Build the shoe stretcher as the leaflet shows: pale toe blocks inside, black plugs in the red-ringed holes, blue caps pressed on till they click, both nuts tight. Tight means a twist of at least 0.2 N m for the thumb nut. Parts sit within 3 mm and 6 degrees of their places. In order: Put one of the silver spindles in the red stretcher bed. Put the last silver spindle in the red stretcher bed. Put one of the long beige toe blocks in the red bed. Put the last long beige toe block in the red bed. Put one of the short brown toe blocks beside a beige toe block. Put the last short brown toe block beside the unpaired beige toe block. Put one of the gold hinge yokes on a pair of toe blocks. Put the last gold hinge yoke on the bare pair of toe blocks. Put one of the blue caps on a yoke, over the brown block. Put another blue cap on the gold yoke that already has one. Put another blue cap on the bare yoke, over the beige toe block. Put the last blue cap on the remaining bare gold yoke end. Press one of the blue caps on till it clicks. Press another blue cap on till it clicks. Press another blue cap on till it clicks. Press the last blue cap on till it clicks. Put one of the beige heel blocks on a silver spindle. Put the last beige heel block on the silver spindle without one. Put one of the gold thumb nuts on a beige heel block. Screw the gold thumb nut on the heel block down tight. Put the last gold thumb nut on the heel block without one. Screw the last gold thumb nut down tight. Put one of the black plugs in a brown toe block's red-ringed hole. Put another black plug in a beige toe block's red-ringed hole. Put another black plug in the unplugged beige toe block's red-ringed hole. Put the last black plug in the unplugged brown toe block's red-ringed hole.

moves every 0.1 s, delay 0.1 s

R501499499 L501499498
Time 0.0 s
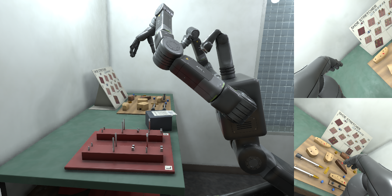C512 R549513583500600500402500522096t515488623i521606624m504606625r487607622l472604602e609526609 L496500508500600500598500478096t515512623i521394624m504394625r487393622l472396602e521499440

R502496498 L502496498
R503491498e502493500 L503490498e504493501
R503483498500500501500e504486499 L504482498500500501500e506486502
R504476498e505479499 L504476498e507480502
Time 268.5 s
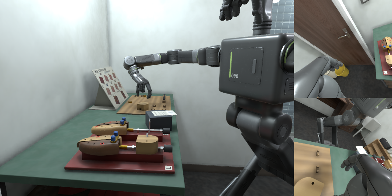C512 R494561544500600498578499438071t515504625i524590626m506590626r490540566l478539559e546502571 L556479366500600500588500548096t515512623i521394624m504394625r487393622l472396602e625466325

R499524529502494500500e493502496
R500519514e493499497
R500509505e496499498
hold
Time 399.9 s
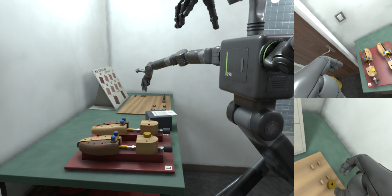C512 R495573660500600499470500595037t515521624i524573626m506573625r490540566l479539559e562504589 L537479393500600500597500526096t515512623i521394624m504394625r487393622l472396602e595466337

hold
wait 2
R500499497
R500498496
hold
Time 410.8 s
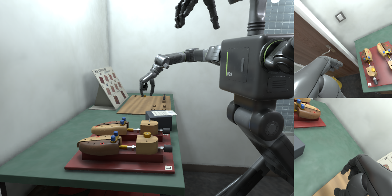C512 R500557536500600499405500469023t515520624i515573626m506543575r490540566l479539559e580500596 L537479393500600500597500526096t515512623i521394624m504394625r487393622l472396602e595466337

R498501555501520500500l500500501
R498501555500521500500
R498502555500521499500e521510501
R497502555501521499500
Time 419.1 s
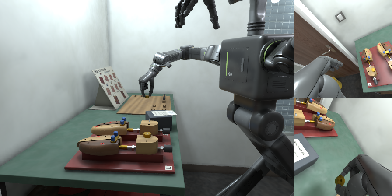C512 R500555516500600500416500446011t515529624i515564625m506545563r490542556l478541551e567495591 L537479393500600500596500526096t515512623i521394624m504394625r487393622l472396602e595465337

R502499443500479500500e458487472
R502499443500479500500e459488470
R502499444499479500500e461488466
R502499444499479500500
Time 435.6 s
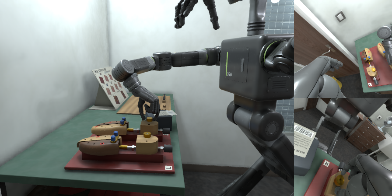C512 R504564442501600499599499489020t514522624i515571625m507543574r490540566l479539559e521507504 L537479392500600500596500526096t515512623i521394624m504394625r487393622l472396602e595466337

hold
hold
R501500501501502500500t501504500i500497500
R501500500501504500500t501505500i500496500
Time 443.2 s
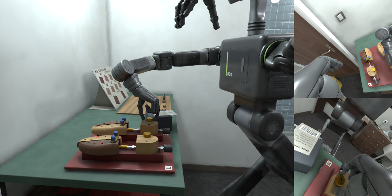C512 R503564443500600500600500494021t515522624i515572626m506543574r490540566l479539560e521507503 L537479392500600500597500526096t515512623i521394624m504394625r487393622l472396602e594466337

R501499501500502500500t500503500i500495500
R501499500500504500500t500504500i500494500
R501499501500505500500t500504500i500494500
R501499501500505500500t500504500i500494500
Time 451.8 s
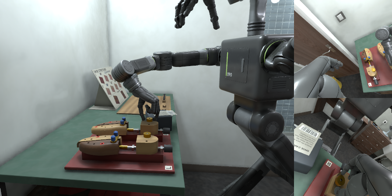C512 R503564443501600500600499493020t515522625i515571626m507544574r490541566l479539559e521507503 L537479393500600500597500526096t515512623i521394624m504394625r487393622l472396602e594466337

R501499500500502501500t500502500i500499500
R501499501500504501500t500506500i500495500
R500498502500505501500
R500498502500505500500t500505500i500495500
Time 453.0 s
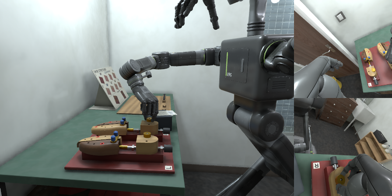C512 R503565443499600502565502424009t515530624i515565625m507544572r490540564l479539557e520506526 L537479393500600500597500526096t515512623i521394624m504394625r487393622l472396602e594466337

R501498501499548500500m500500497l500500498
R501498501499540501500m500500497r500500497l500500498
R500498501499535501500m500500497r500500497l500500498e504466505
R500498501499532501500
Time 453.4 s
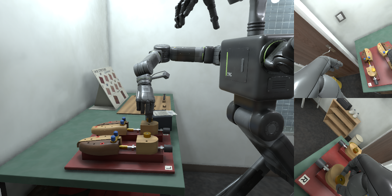C512 R503564443500600501505501400009t515530624i515565625m507544568r490540561l479539555e522496538 L537479392500600500596500526096t515512623i521394624m504394625r487393622l472396602e594466337

R501498501500531500500m500500497r500501497l500501498e502473495
R501498501500531500500e501493499 Le501500500
R501499500500531500500m500500497e499512503
R500498500499531500500m500501498r499501499l500501499e497524502 Le500500500
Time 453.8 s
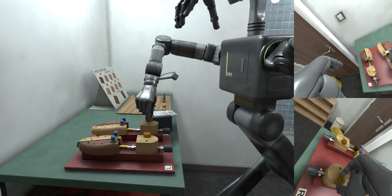C512 R503564443500600501463501407009t515530624i515565625m507544565r491541557l479540552e523486537 L537479392500600500596500526096t515512623i521394624m504394625r487393622l472396602e595466337

R500498501499538501500
R500499501500547501500
R500498500500554501500t503516495r500502499
R500498500500558501500e492508455
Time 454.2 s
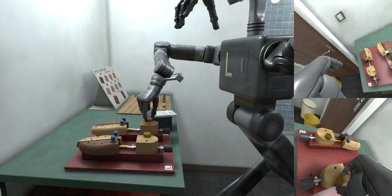C512 R503564443500600501422500437010t515530624i515564625m507545563r490542556l478541551e522494535 L537479393500600500596500526096t515512623i521394624m504394625r487393622l472396602e594466337

R500498500500560501500
R500498500500561501500e496509446
R499498500500561500500
R500498500501560500500e503507448
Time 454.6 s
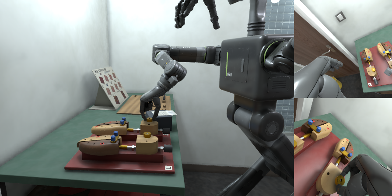C512 R504564443500600500401500512010t514529624i515564625m507545563r490543556l478541551e519498517 L537479392500600500596500526096t515512623i521394624m504394625r487393622l472396602e594466337

R500498501501561500500e507490447
R500498500501561501500
R499498500500561500500
R500498501500561500500e508512469
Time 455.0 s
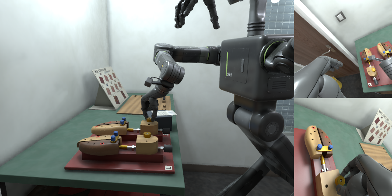C512 R503564443499600500440499580010t513529624i515564625m507545563r490543556l478541551e521499498 L537479392500600500597500526096t515512623i521394624m504394625r487393622l472396602e594466337

R500498501500547500500t506517495i502486495e507500477
R500498501500525500500
hold
hold
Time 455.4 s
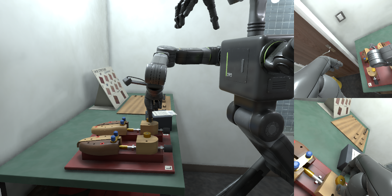C512 R503564443499600501498499600010t513530624i515565625m507545563r490543556l478541551e524501490 L537479392500600500596500526096t515512623i521394624m504394625r487393622l472396602e594466337

hold
R499497501t504512497i502490497
R499497500t501503499i500497499
Rt500499500i500501500
R500498501499497500500t500498500i500501500
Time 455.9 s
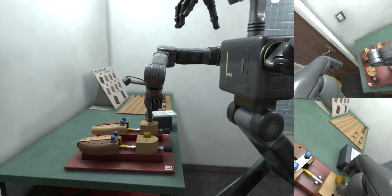C512 R504564443499600501499499600011t514530624i515565625m507545563r490543556l478541551e524501490 L537479392500600500597500526096t515512623i521394624m504394625r487393622l472396602e594466337

R501499501499479499500t500498500i500501500
R501500501500458499500t500498500i500502500e495498518
R501499501500446500500t500495500i500504500m500499502r500499502l500499502e493501525
R501499501500444500500t501495500m500499506r500498503l500499503
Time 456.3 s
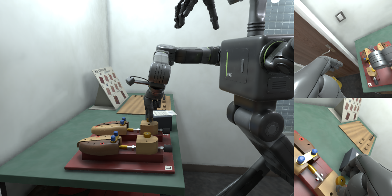C512 R503564443500600500473500596014t514527624i515568625m507545563r490543556l478541551e523500493 L537479392500600500597500526096t515512623i521394624m504394625r487393622l472396602e594466337

R501499501500445500500m500498507r500498507
R501499501500444500500m499499507r500500504l501499505
R501500501500444500500m499500506r500499503e496485543
R501499501500444500500m500500502r500500502l500500503
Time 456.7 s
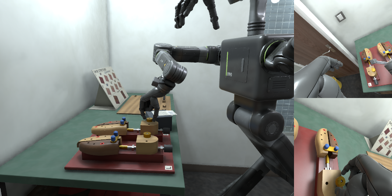C512 R503564443499600500413499550020t514522624i515571625m507543570r490541562l478540555e520497506 L537479392500600500597500526096t515512623i521394624m504394625r487393622l472396602e594465337

R501499502500443500500m500500502l500500502e501488549
R501498502500444499500r500500502l500500502
R501499502500444499500r500500502e507492547
R500499501500445500500m500501501
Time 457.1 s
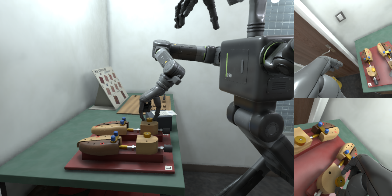C512 R503564443500600501403500475020t514522624i515571625m506543573r490541564l478540558e520492525 L537479392500600500597500526096t515512623i521394624m504394625r487393622l472396602e594466337

R500499501499451500500r500499501
R500501501499457499500r500499501e505492517
R500499501499462499500
R499498501500466499500
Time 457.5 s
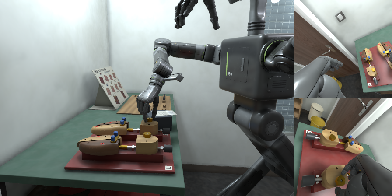C512 R504564443499600501441500419020t514522624i515571625m506544574r490540565l478540559e523489537 L537479393500600500596500526096t515512623i521394624m504394625r487393622l472396602e595466337

R499497501500468500500
R499499500500469500500e498521503
R500500500499467500500e497542504
R500499501499462499500e498556501
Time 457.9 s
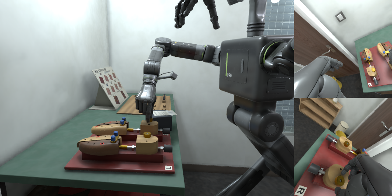C512 R503564443499600501482501402020t514522624i515571625m506544574r490540566l478540559e523490538 L537479392500600500597500526096t515512623i521394624m504394625r487393622l472396602e594466337

R500500502500458499500
R501499501500452500500
R501499500500447501500
R501499500500444500500
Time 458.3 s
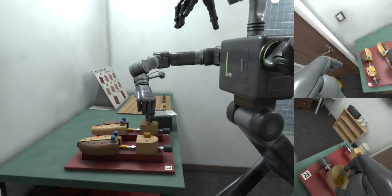C512 R503564443500600501537501407020t514522624i515571625m506544574r490540566l478540559e522508535 L537479393500600500596500526096t515512623i521394624m504394625r487393622l472396602e595466337

R501499500500442500500
R501499500501443500500e498494438
R501499501501445501500
R500498501501460501500
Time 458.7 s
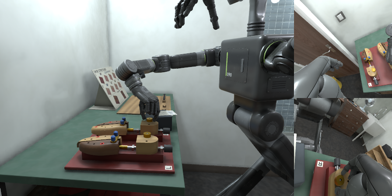C512 R503564443500600499591500459020t514522624i515571625m506544574r490540566l478540559e520511514 L537479392500600500596500526096t515512623i521394624m504394625r487393622l472396602e594466337

hold
R500499503501495501500
hold
hold
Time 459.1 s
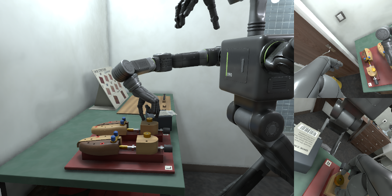C512 R503564443500600500600500493020t514522624i515571625m506544574r490540566l478540559e521509503 L537479392500600500597500526096t515512623i521394624m504394625r487393622l472396602e594466337

R501499500501502500500t500503500i500495500
R501499500500504500500t500504500
R501499500500505500500i500495500
R500499502500506501500t500503501i500495500e498497505
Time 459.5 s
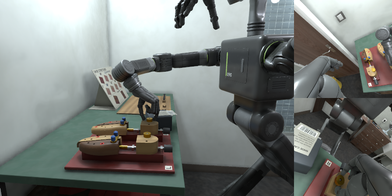C512 R503564443500600500600500491016t515524624i515568625m506544574r490540566l478540559e521509504 L537479392500600500596500526096t515512623i521394624m504394625r487393622l472396602e594466337

R500499502500506501500t500503501i500495500
R500499502500509500500t500504500i500499500
R500500501500526500500t500506500
R500500501500545500500t500501499i500496499e499502548
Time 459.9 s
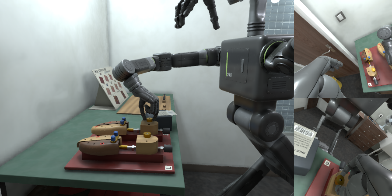C512 R503564443499600500598501482012t515528625i515566626m506544574r490540566l478540559e520508506 L537479392500600500596500526096t515512623i521394624m504394625r487393622l472396602e594466337

R501499502499557501500t501507498i501490498m500500499r500500499
R502498502499560501500t502512496i502484495m500500497r500500497l500500498
R501498502498559500500t503517495i503480494l501500497e507491556
R501498501498555500500i503482494m500500497r500500497e507477543
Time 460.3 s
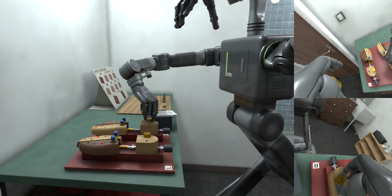C512 R503564443499600501565502424010t513530624i515565626m506544573r490540565l478540559e520509526 L537479393500600500597500526096t515512623i521394624m504394625r487393622l472396602e594466337

R501498501499548500500m500500497r500500497l501501498
R502498501499541500500m500500497r500500497l501500498
R502498501499536500500t505516495m500500497r500500497l500500498e503470508
R502498501499534501500
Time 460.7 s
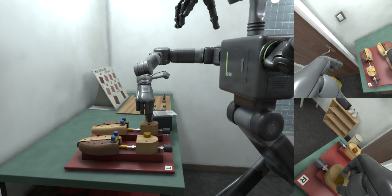C512 R503564443500600501504501400009t513530624i515563625m507544569r490540561l479540556e522500539 L537479392500600500597500526096t515512623i521394624m504394625r487393622l472396602e595466337

R503499501500533501500m500500497r500501497l500500498e501487500
R503498500500534500500e500510503
R502498500499534500500m500500497l500501498
R502498500499539501500
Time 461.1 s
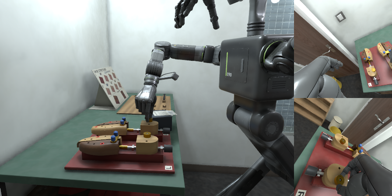C512 R503564443500600501459501409009t513530624i515564625m507544566r491541558l479540553e523495540 L537479392500600500597500526096t515512623i521394624m504394625r487393622l472396602e594466337

R502498499500546501500m500501498r499501499l500501499
R502498498500552501500
R502498498500557501500
R501498498500560501500t505517495m500500499r500501499l500501499e492509450
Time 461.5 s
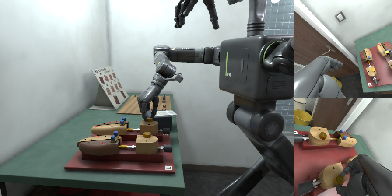C512 R503564444501600500415501447010t513530624i515563625m507545563r490541557l478541552e521499534 L537479393500600500597500526096t515512623i521394624m504394625r487393622l472396602e594466337

R501498498500561501500
R501498498500561502500e499511444
R501498497501560501500t507517495i503485495r500501500e502501445
R500498498501560501500e505483445
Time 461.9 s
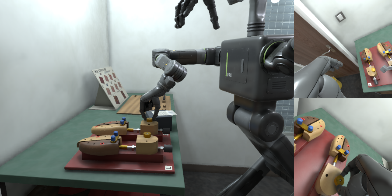C512 R503564444500600499403500526010t512529624i515563625m507545563r490542556l478542551e519504515 L537479393500600500597500526096t515512623i521394624m504394625r487393622l472396602e594466337

R499498498500561501500e507486450
R499497498500562501500e509499458
R498498498500561500500e509506463
R498498499500552500500t509517495i502484495e508500472
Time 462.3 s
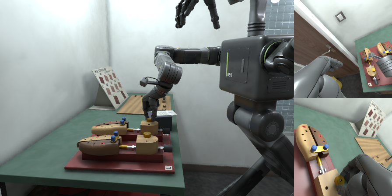C512 R504564443500600500453500588010t512530624i516564625m507545563r490543556l478542551e522501497 L537479392500600500597500526096t515512623i521394624m504394625r487393622l472396602e594466337

R498498499500532501500
hold
hold
hold
